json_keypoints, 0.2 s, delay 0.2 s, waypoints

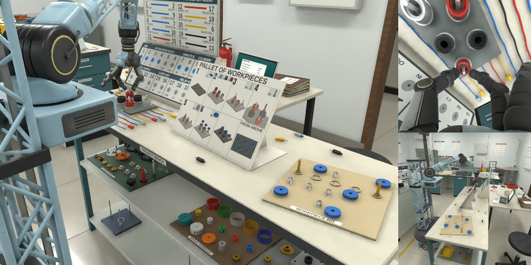R 699 545 74, -5 5 -100, -70 71 7, 20, tips 0 -23 176, 30 122 160, 0 20 178, -30 125 157. Base. Camera -310 -841 566, 68 62 -41, 67 -74 -1
{"arm": {"points": [705.1, 538.5, 193.7, 713.2, 530.8, 72.6, 685.0, 559.1, 75.5], "thumb": [0.0, -23.3, 175.7], "index": [30.3, 121.7, 159.8], "middle": [0.0, 20.1, 177.6], "ring": [-30.3, 124.6, 157.1]}, "base": [0.0, 0.0, 0.000]}

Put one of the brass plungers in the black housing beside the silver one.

{"arm": {"points": [697.2, 522.5, 242.8, 705.4, 514.6, 121.7, 677.0, 543.2, 124.6], "thumb": [0.0, -23.4, 175.6], "index": [30.3, 125.7, 156.7], "middle": [0.0, 20.8, 177.6], "ring": [-30.3, 124.5, 157.2]}, "base": [0.5, 0.0, 0.000]}
